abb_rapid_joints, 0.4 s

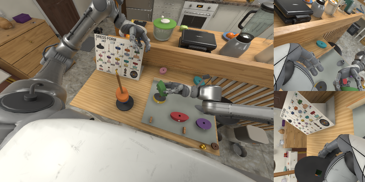R joints 61 67 -101 128 26 15 153, 417 -26 233, -51 85 11, 64 46 -62, 59, tips 12 9 134, 25 84 135, 7 84 135, -11 44 71. L joints 47 53 -20 114 109 -81 54, 536 126 364, -63 -55 -55, -77 55 32, 51, tips 13 -17 134, 25 -85 136, 6 -84 135, -11 -43 72. Torso joints 813. Base. Camera 121 21 655, 49 16 -86, 31 -95 0
T_ROB_R: MoveAbsJ [60.6,66.8,-100.5,127.8,25.6,15.0,152.9], vmax, fine, tool0;
T_ROB_R: g_MoveTo 59.0;
T_ROB_R: Set_thumb [11.8,8.9,133.7];
T_ROB_R: Set_index [24.7,84.1,135.4];
T_ROB_R: Set_middle [6.5,84.1,134.8];
T_ROB_R: Set_ring [-10.7,43.5,71.4];
T_ROB_L: MoveAbsJ [47.2,53.2,-19.6,114.5,108.9,-80.6,53.5], vmax, fine, tool0;
T_ROB_L: g_MoveTo 50.8;
T_ROB_L: Set_thumb [13.1,-17.4,134.4];
T_ROB_L: Set_index [25.4,-84.7,135.6];
T_ROB_L: Set_middle [6.5,-84.2,135.2];
T_ROB_L: Set_ring [-10.7,-43.4,71.6];
Set_torso [812.5];
Set_base [0.0,0.0,0.0];

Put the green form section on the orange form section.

T_ROB_R: MoveAbsJ [55.5,65.7,-96.7,128.7,38.6,19.6,153.0], vmax, fine, tool0;
T_ROB_R: g_MoveTo 44.4;
T_ROB_R: Set_thumb [13.9,20.3,133.4];
T_ROB_R: Set_index [24.0,75.5,133.8];
T_ROB_R: Set_middle [6.5,81.7,134.1];
T_ROB_R: Set_ring [-11.0,43.5,70.5];
T_ROB_L: MoveAbsJ [43.0,44.7,-22.2,112.1,111.3,-76.7,50.1], vmax, fine, tool0;
T_ROB_L: g_MoveTo 51.1;
T_ROB_L: Set_thumb [13.3,-17.2,134.4];
T_ROB_L: Set_index [25.6,-83.9,135.8];
T_ROB_L: Set_middle [6.4,-83.6,135.1];
T_ROB_L: Set_ring [-11.2,-43.4,71.5];
